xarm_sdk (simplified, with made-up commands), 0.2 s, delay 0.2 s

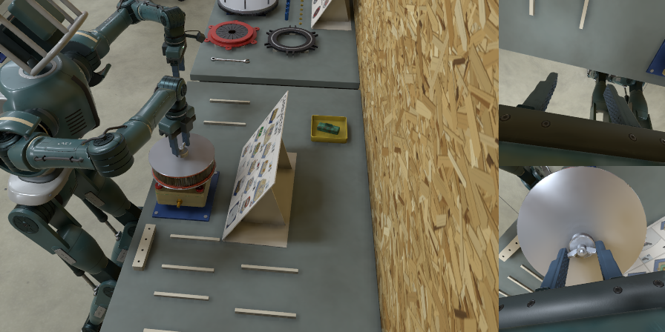R 412 -17 1028, 0 0 -100, 43 90 0, 40. L 330 332 1052, 0 0 -100, 3 -100 0, 70. Base. Camera 769 -1126 2019, -10 72 -68, 99 12 -1
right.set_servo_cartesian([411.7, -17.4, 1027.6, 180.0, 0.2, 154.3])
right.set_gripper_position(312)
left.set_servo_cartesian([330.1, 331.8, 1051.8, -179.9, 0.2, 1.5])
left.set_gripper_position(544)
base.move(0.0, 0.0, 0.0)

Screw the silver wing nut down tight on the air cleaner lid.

right.set_servo_cartesian([411.8, -16.2, 1027.6, 180.0, 0.2, 149.8])
right.set_gripper_position(235)
left.set_servo_cartesian([330.1, 332.1, 1051.7, -179.9, 0.2, 1.6])
base.move(0.0, 0.1, 0.0)
